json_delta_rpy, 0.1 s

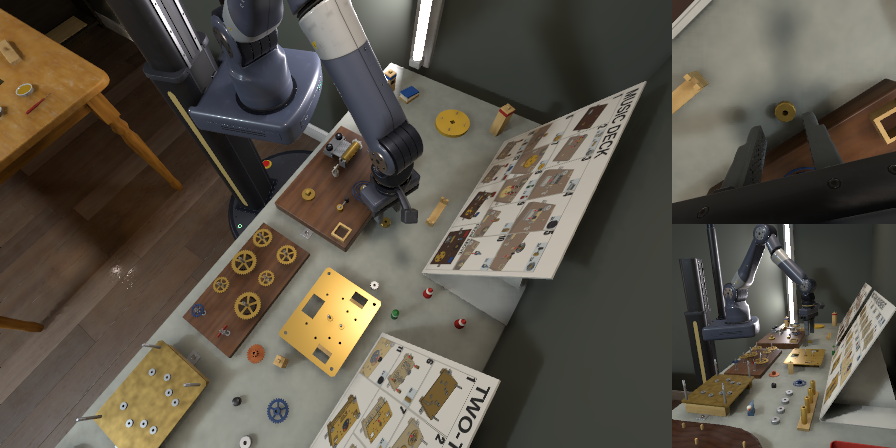R 439 -259 57, 0 0 -100, -64 -77 0, 38. Base. Camera 470 -598 720, -18 39 -90, 96 27 -8

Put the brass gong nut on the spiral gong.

{"arm": {"position": {"x": -0.4, "y": 0.0, "z": -4.6}, "rotation": {"roll": 0.1, "pitch": 0.0, "yaw": 3.0}}}
